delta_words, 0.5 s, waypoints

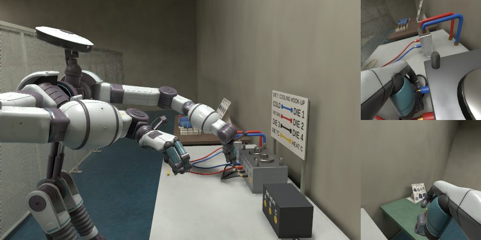R 6 306 762, 51 83 -24, 31 -44 -84, 9, tips 24 38 134, 26 79 136, 9 54 93. L 300 577 1531, 29 95 -8, 21 -14 -97, 0, tips 20 -46 131, 27 -70 134, 9 -56 79. Base. Camera 619, -1 19 98, 100 3 0

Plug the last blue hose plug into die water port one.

R right 2 down 1 tipaway 0t500500499i500500500m500499500 L left 2 near 2 tipaway 0t509479488i505522486m500500500 B500500500
